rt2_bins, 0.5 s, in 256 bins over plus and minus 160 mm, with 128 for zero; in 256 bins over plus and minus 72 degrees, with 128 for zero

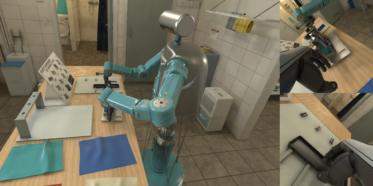R 553 -204 47, 0 0 -100, 32 -95 0, 26, tips 16 28 124, 21 66 125, 4 70 125. L 372 313 123, -1 -1 -100, -35 94 0, 38, tips 15 -20 124, 24 -73 125, 6 -73 125. Base. Camera 143 1080 740, 8 -87 -49, -99 -13 8

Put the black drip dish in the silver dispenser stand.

0 129 128 115 128 128 128 201 128 131 128 128 125 128 128 126 128 128 128 128 128 128 128 154 128 128 128 128 128 128 128 128 128 128 128 128
